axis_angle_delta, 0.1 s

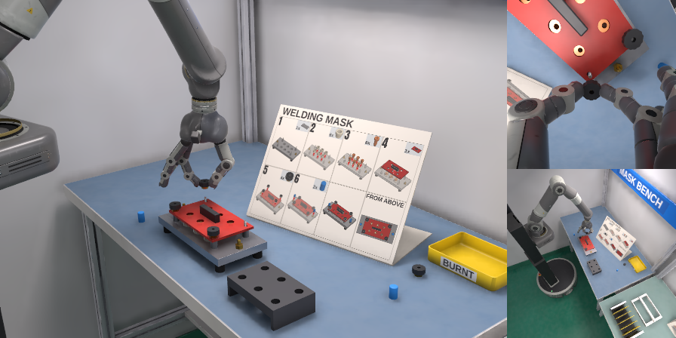R 498 -156 125, -2 5 -100, -44 90 6, 19, tips 0 -22 175, 30 95 177, 0 20 177, -30 105 172. Base. Camera -533 -1125 685, 73 58 -36, 61 -79 -3

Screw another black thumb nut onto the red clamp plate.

position: -0.3 -0.3 -1.3; rotation: -0.94 0.08 -0.33 1.5; gripper: 0.4; thumb: 0.0 2.7 -1.2; index: 0.0 0.0 0.0; middle: 0.0 -4.2 -2.3; ring: 0.0 0.4 -0.3
base: 0.0 0.0 0.0
